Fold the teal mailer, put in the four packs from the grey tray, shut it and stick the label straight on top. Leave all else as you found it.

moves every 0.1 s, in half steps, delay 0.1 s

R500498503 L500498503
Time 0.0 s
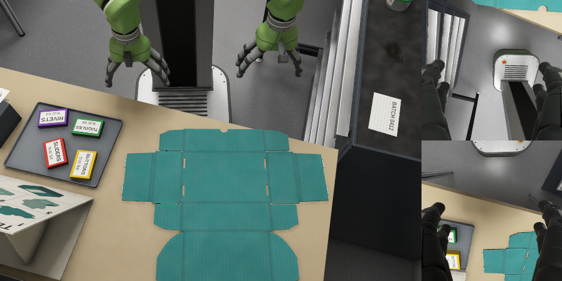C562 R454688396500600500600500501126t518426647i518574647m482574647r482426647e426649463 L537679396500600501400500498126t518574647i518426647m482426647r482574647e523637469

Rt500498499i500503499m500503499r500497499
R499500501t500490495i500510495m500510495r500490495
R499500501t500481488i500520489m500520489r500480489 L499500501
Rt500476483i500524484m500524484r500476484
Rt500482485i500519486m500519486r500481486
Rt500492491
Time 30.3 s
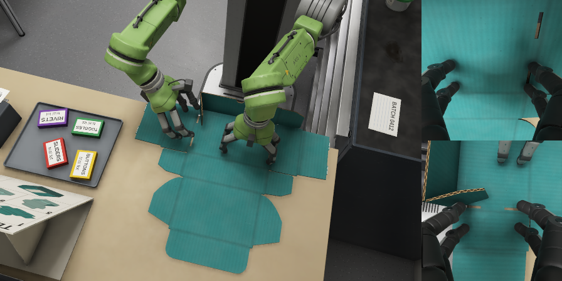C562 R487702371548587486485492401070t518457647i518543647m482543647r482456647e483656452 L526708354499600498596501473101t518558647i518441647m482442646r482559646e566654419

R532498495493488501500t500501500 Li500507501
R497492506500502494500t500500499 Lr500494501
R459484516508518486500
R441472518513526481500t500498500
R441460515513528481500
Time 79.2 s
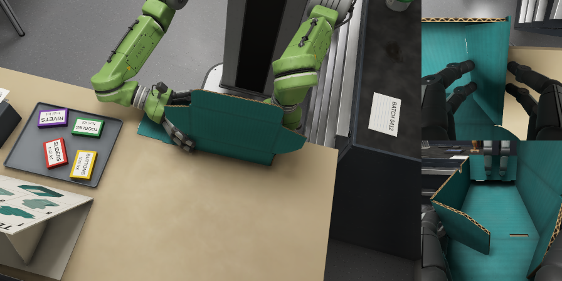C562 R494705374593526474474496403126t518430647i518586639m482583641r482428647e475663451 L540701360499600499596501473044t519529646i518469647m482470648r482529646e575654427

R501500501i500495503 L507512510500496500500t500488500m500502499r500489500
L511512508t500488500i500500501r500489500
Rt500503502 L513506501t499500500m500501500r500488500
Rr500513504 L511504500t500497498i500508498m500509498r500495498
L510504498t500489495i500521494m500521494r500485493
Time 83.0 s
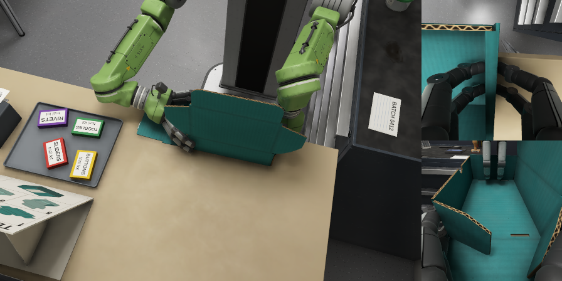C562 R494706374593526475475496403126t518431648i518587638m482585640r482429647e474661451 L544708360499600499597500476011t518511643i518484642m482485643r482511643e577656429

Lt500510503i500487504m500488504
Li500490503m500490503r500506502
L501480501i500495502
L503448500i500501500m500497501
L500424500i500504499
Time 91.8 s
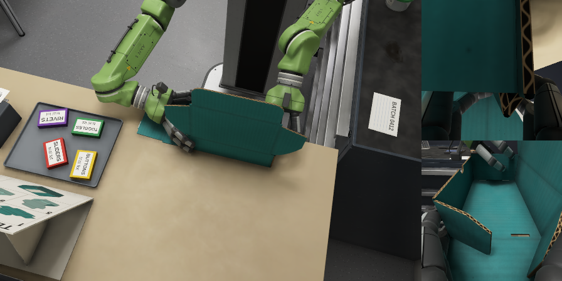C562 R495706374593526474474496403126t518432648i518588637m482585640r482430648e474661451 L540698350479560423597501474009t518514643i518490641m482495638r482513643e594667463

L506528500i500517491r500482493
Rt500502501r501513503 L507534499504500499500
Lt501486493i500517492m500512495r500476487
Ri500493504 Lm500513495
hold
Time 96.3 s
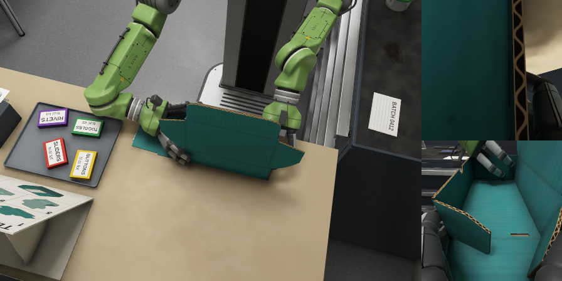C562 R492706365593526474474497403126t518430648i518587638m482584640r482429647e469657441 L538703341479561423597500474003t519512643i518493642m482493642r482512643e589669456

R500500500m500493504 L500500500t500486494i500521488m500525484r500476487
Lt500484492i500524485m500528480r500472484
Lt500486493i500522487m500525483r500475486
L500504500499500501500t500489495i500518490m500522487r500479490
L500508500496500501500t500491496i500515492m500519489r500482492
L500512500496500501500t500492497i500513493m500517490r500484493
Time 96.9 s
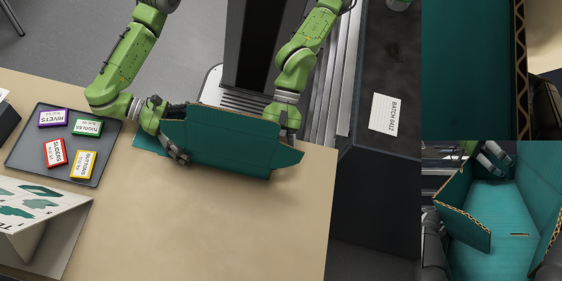C562 R492706365593526474474497403126t518430648i518587638m482585640r482429647e469657441 L538703341479560423597501474004t518512643i518493642m482493642r482512643e589669456

L500516500496500501500t500493498i500511495m500516491r500485494
L501520499496500501500t500494498i500510495r500486494
Ri500495503 L501526499493500501500i500509496m500515491
Rm500492504 L501530499492500503500m500510496r500486494
R501500499 L501534499490500502500i500508496m500509496r500487494
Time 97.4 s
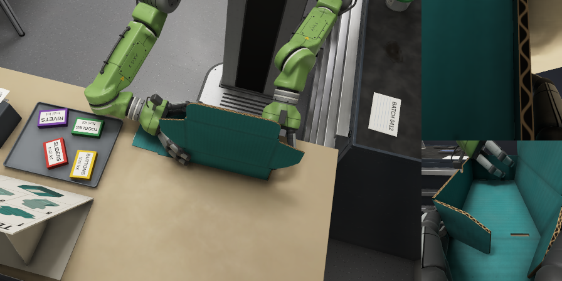C562 R492705365593526474474496403126t518431648i518588638m482585640r482430647e469657441 L538703341479558421597501474004t518513643i518493642m482493642r482513644e590669456

Rt501503501i500494503 L503534497490500502500
hold
hold
L504534499487500504500
L503534500484500504500t500496498i500505498m500506497r500490496
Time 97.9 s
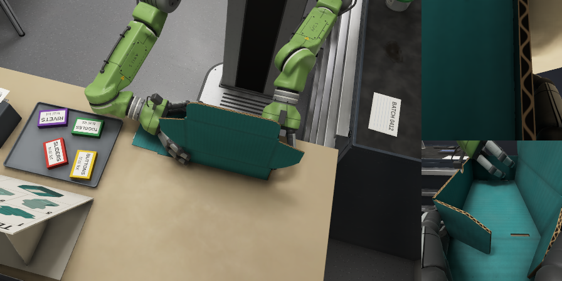C562 R492705365593526474474496404126t519431648i518587638m482585640r482430647e469657441 L538703341478558421597501474005t518513644i518493641m482493642r482513643e590669456

Rt500502501 L503534500483498503500t500497499i500503499m500504498r500492497
L504534501482498504500t500498499i500501500m500503499r500493498
L504534501480498506500m500502499
Rt500503501 L506536503480498506500
L506538503480496506500i500502499m500503499r500491497
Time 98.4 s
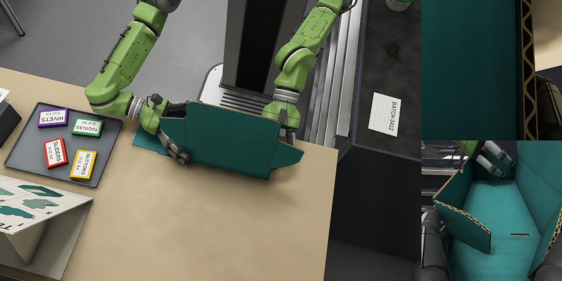C562 R492705365593526474474496404126t518430648i518587638m482585640r482430647e469657441 L537702341477555419596500473007t518515644i518493642m482493642r482515644e590669457

L506540503480496506500t500496499r500490496
Lt500493498i500506498m500506498r500487495
Lr500487496
Lt500494499i500504499m500505499r500488496
Lt500495499i500502500m500502500r500489497
Lt500497500i500499501m500500501r500492498
L507540504494494509500t500499500i500497502m500497501r500495499
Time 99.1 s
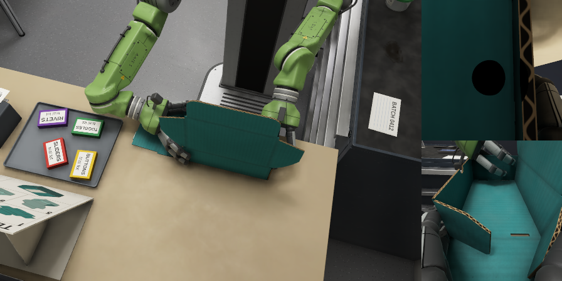C562 R492705366593526474474495404126t518430648i518587638m482585640r482430647e469657441 L537701341477551417596498472006t519515645i518493643m482494643r482516645e591669458

L507536501499494507500t500501500i500495502m500495502r500497499
L507528501499496504500i500495502m500495502r500499500
L507518501499496501500t500501501i500495502m500495502
L507508499497496500500t500501500r500499500
L506502497499498501500t500499500i500499500m500499500r500498500
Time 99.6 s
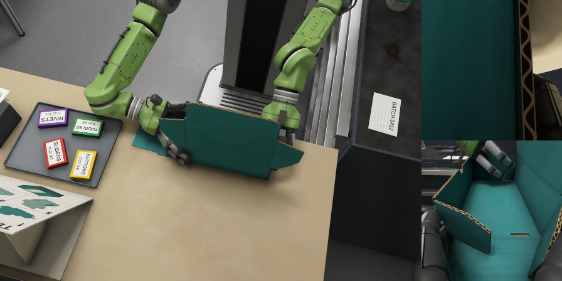C562 R492706365593526474474496403126t518430648i518587638m482585640r482430647e469657441 L537703341479559422597500474015t519517646i518486646m482487646r482516646e590669456

L504500499497500500500t500500501i500497501m500495501r500502501
Li500497501r500502501
L501500501496500501500i500497501
hold
hold
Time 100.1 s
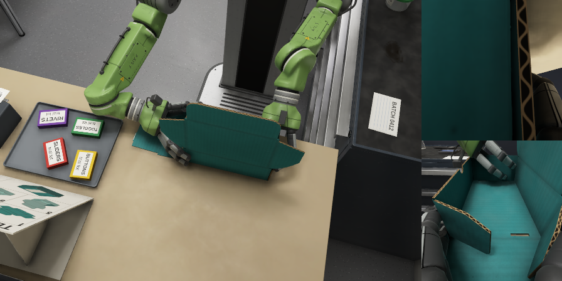C562 R492705365593526474474496403126t518430648i518587638m482585640r482429647e469657441 L538703341479559422597501474020t519517647i518482647m482483646r482517647e590669456

Rt500502501i500496502m500494503r500509503 Lt500503500i500497500m500497500r500503500
Rt500501500i500499501m500498501r500503501 Lt500504500i500495500m500496500r500504500
Rt500499500i500501500m500501500r500499500 L503502500500500500500
Rt500499499i500502499m500502499r500499500 Li500497499
Rt500498499i500502498m500502498r500499500 L501500501i500499499
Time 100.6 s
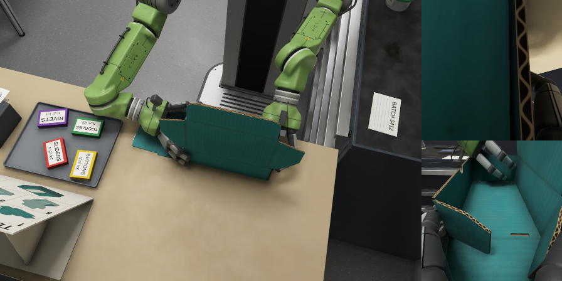C562 R492705365593526474474496403126t518429648i518589637m482586640r482427647e469657441 L538703341479560423597501474029t519521647i518476647m482479646r482521647e590669456

Rt500498499i500502498m500502498r500498500 Li500501499
Rt500490494i500506496m500505495r500492495 L501498501500500500500
Rt500481487i500512492m500509493r500480486 Li500503500
Rt500479486i500513492m500506496r500484489 L503498503
Rt500488492i500509494m500502499 L503498503500500500500i500503500
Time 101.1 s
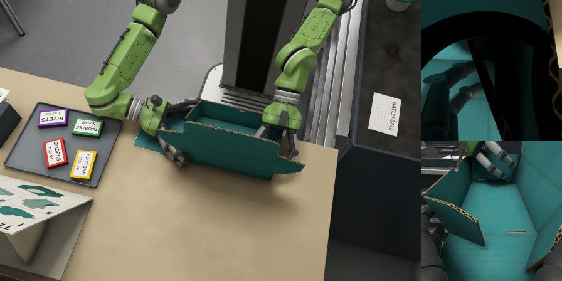C562 R492706365593526475475496403126t518413638i518599631m482593634r482414639e469657441 L538703341479560423597501474029t519521647i518476646m482479646r482521647e590669456

Rt500498499i500501499m500498501 L501498501i500503500
Ri500497502 Li500503500
Rt500502502 Li500503500
Rt500501501 Li500503500
hold
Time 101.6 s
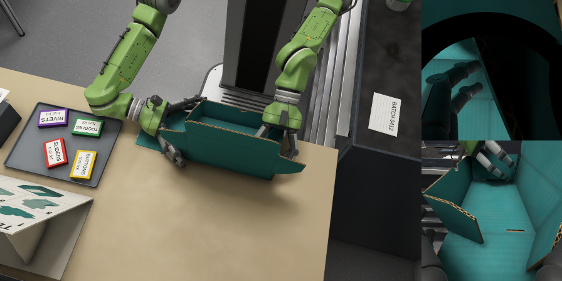C562 R492706365593526474475496403126t518408634i518602629m482592635r482408635e469657441 L538703341479560423597501474028t519522647i518478647m482479646r482522647e590669456

Li500503499
Lt500500499
R501498504 L501498501
hold
hold
Lt499499500
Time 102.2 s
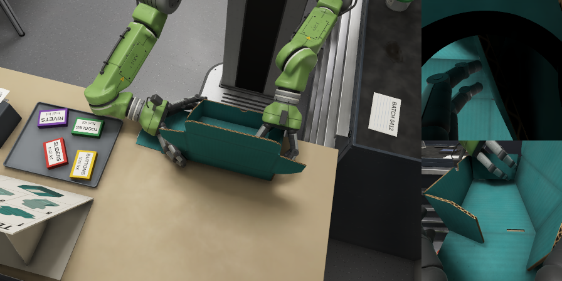C562 R492706365593526474475496403126t518408635i518602629m482592635r482408635e469657441 L538703341479560423597501474027t519522646i518479647m482479646r482522647e590669456

hold
L504498501t500501500i500501500m500505500
L508496500500502500500i500501500
L510496498i500501500
Ri500499501 L511498497500502500500i500501500m500505500
Ri500498502 L510498498501502499500m500505500
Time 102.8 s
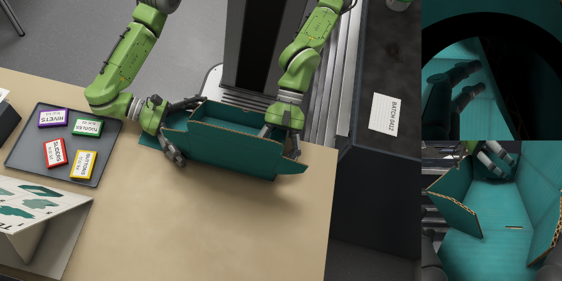C562 R492706365593526474475496403126t518408635i518602629m482592635r482408635e469657441 L540702341478560423596501473029t518523646i518479647m482484646r482522647e590668456

Ri500496503 Lm500505500
Ri500495503 Li500501500m500505500
Ri500495503 Lm500505500
Ri500495502 L501500501m500505500
Ri500496502 L501502501i500503499m500501499r500498499
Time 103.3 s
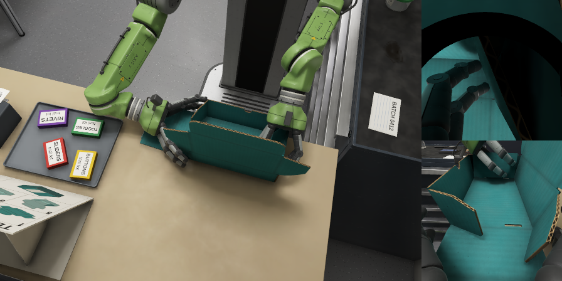C562 R492706365593526474475496403126t518408635i518596633m482592635r482408635e469657441 L540702340478561424596500472029t518523646i518478647m482490647r482523647e590668456

Lt500489497i500518494m500515492r500482494
Lt500478491i500532485m500529482r500467485
Lt500472487i500538478m500537474r500460478
Lt500477488i500532481m500536474
Lt500478489i500530482m500536474r500465480
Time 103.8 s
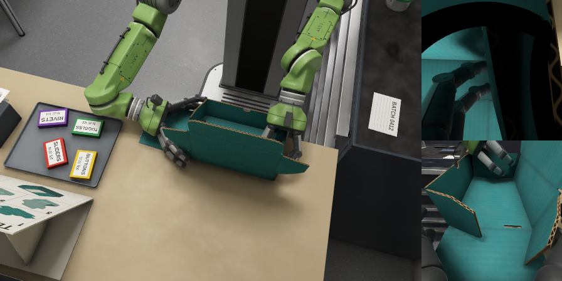C562 R492706365593526474475496403126t518408635i518593635m482592635r482408635e469657441 L540703340478561424596500472012t518516644i518488644m482494645r482516645e590668456

hold
L500500503499502501500
L500502503497502503500
L501504501496500501500
L501504501496500501500
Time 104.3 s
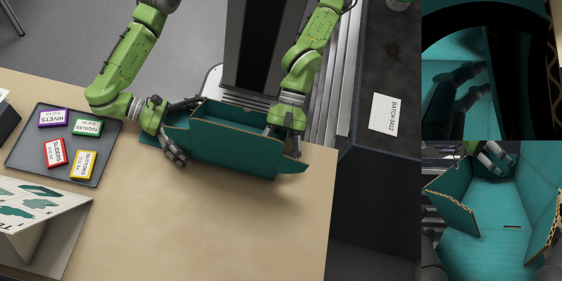C562 R492706365593526474475496403126t518408635i518593635m482592635r482408635e469657441 L540703340477560423596500472012t518516644i518488644m482494645r482516645e590669457

L501506501496500501500
L501506501494500503500
L501508501
L501512501494502503500
L501514501t500479490i500529484
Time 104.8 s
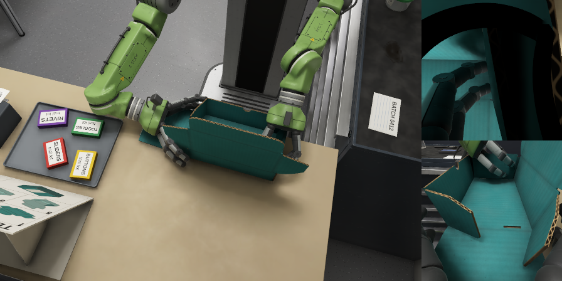C562 R492705365593526474475496403126t518408635i518593635m482592635r482408635e469657441 L540703340477558422596500472012t518516644i518489644m482494645r482516645e590669457

L501516501492500503500
hold
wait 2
Lt500481491i500525486m500532478r500468482
Lt500487495i500517492m500525485r500475488
Lt500491497i500512495m500520489r500480492
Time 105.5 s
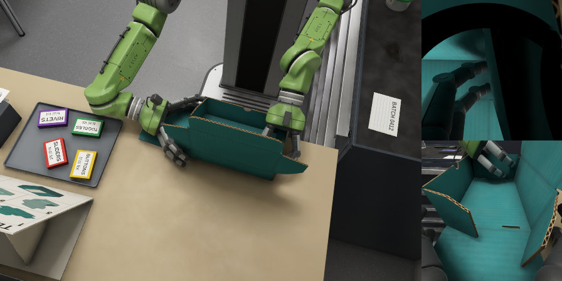C562 R492705365593526474475496403126t518408635i518593635m482592635r482408635e469657441 L540703340477557421596500472012t518516644i518489644m482494645r482516645e590669457

Lt500493498i500508497m500517491r500484493
Lt500495498i500506498m500515492r500486494
Lt500496499i500504499m500513494r500488496
Lt500497499i500503499m500512494r500489496
Lt500497500i500502500m500511495r500490497
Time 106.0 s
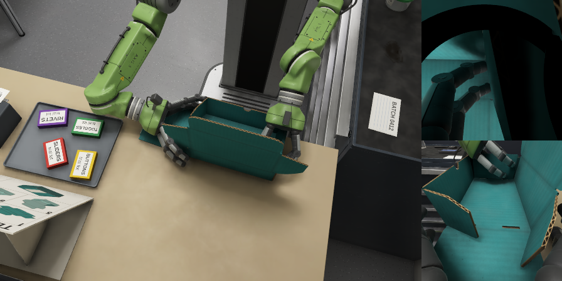C562 R492705365593526474475496403126t518408635i518593635m482592635r482408635e469657441 L540703341477557421596500472015t518518645i518487644m482493645r482517646e590669457

Lt500498500i500501501m500510496r500491497
L504518499m500509496
L503522500r500492497
L504524501i500505497m500508496
L504526501m500508497
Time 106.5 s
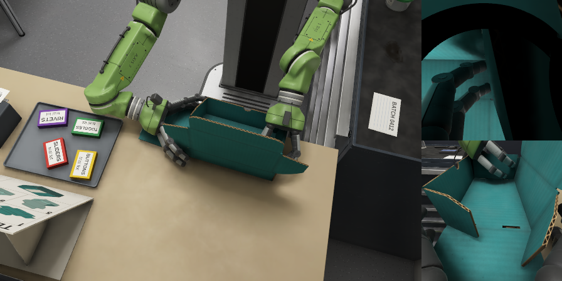C562 R492705366593526474475496403126t518408635i518593635m482592635r482408635e469657441 L540703341477556421596500472017t518518645i518486646m482493645r482518646e590669457

Li500504498r500492498
Lm500507497
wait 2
R463490514504504504500t500506504i500495503m500495504r500506504 L504520501499504501500t500495498i500507497m500511495r500488496
R427480532507508510500t500511508i500489507m500489508r500512508 L501514501501504501500t500494498i500508497
R424468537506506517500t500511508i500488508m500488508r500512508 L499510501503504500500m500511495r500487496
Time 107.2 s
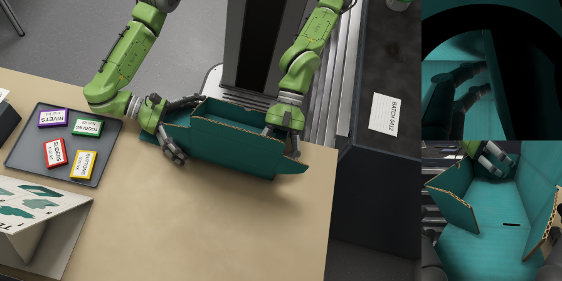C562 R489705367592527474473497404126t518409636i518591635m482591635r482409636e468657442 L540703340477557421596500472016t518518645i518487645m482494645r482519646e590669457

R442460533502502524500t500511507i500489508m500488508r500511508 L499504501504504499500m500512495r500488496
R468456524496496530500t500510505i500490507m500488506r500511506 L500500500506504500500
R492458520492490531500t500508503i500489504m500488503r500512503 L499498501506502500500
R503458517489488531500t500506501i500486502m500488501r500514501 L500498503
R506458517488488533500t500505500i500488500m500489500r500512500
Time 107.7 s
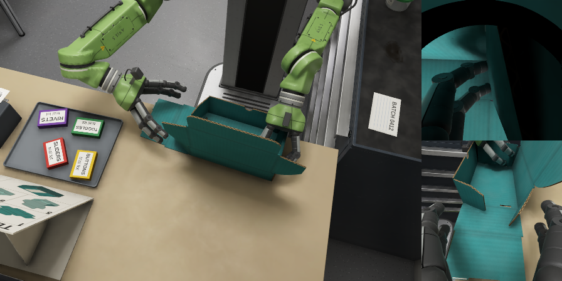C562 R475695374583548472474489404126t518427646i518575646m482572646r482428647e470654451 L539703340476560424595500470015t518519645i518488644m482494645r482518645e590669456

R509460514488488533500t500505500i500489500m500494500r500505500 L503498503501502501500
R514464508489486531500t500506500i500495500m500495500r500505500
R520468503490484530500t500510500i500496500m500496500 L501500501
R524472498490482530500t500501501i500495501m500494501r500506501
R528476494492480528500t500499500i500498500m500498500r500502500
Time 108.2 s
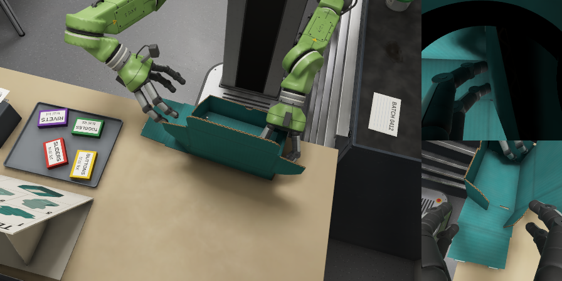C562 R478686377569568475492473404106t518438647i518560647m482560646r482440647e477652456 L539703341475561425595500469015t518519645i518488644m482494645r482518645e590668456

R532478493490478527500t500502500
R535480490490478527500t500505499
R537482488490478527500t500504500i500495500m500495500r500505500
R537482488490478527500i500501500m500501500r500499500
R538482490493478527500m500501500
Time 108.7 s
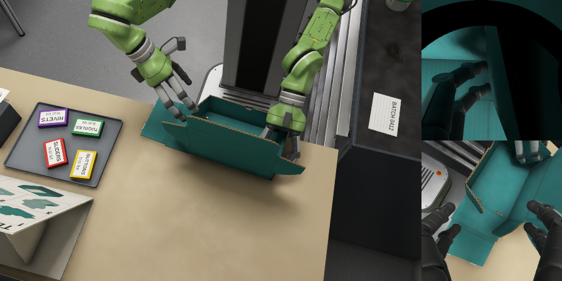C562 R486681374553583480519466408099t518442647i518557647m482557647r482444647e482650455 L539703341475561425595500469015t518519645i518488644m482494645r482518645e590668456

R541482487493478527500i500503500
R541484484492476526500
R541486481492476526500
R542490480493474524500e522502472 Le499498499
R544492476495474523500e513502481 Le499506499
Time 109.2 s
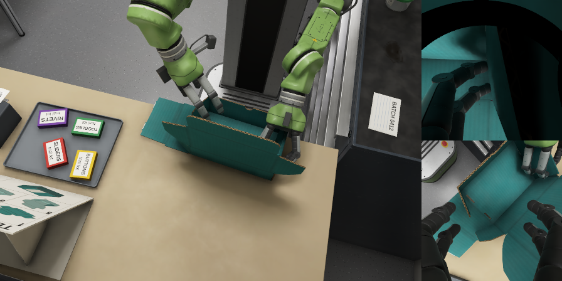C562 R496677370534592483547468418100t518442647i518558647m482557647r482442647e488649450 L539703341475561425595500469015t518519645i518488644m482494645r482518645e590668456

R545492471495472523500
R546496470497470523500
R548502468500470520500
R551506466500470520500
R552506464499470518500
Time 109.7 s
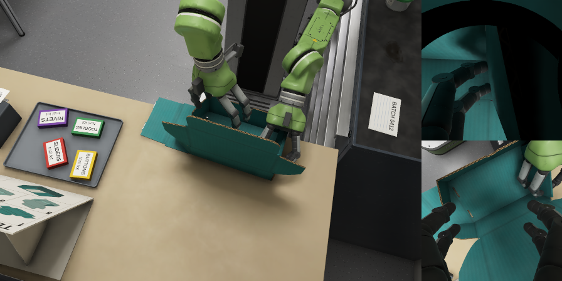C562 R508676362518598488573478435100t518442647i518558647m482558647r482442647e495646440 L539703341475561425595500469015t518519645i518488644m482494645r482518645e590669456

R553506466500470517500
R552506467500470517500
R551508466500470517500
R548514466502470516500
R534532466504480510500
